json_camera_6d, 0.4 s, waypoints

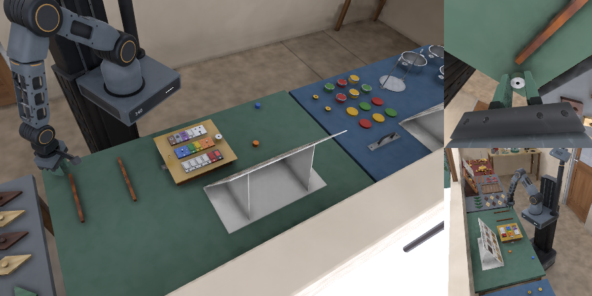R -568 70 1033, -7 63 78, -14 76 -63, 25. Base. Camera 919, 6 -62 -78
{"arm": {"position": [-0.568, 0.070, 1.033], "rotation": [0.987, 0.155, -0.036, -0.143, 0.765, -0.629], "gripper": 0.025}, "base": [0.000, 0.000, 0.000]}

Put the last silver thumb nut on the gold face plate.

{"arm": {"position": [-0.516, 0.028, 0.991], "rotation": [0.993, -0.035, 0.115, 0.099, 0.780, -0.618], "gripper": 0.016}, "base": [0.000, 0.000, 0.000]}
